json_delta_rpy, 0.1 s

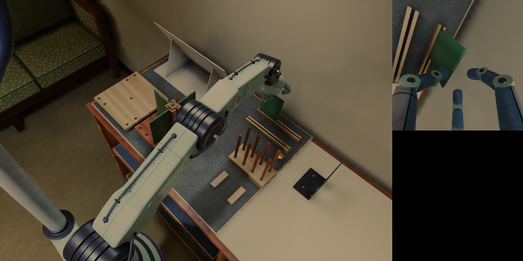R 821 90 1013, 52 -1 -85, 85 -1 52, 39, tips 0 -27 147, 23 13 146, -24 14 146. Base. Camera 62 -248 1876, 38 40 -83, 73 -69 0

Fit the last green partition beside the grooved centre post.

{}
